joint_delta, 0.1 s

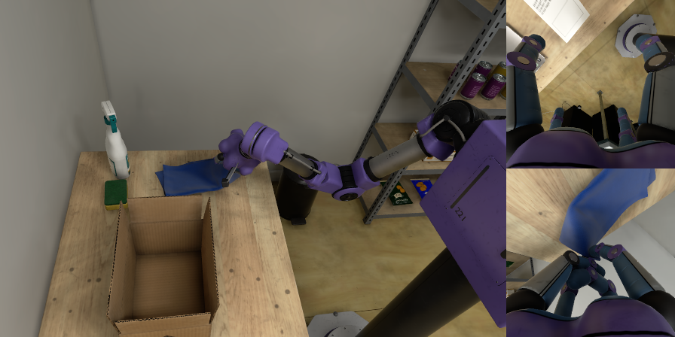R joints 23 14 107 45 -157 129, 579 -481 109, 15 -57 -81, 16 -80 58, 0, tips 0 22 144, 10 -1 178, 0 -24 103, -11 0 179. L joints -1 137 118 -70 81 -93, 444 406 299, 0 0 -100, 0 -100 0, 195, tips 0 110 179, 110 0 179, 0 -110 179, -110 0 179. Camera 781 300 940, -24 -64 -73, -97 21 13

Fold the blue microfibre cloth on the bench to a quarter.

R475553496561517513501t500506493i495501497m500500507r506500497 L500501500500500500500
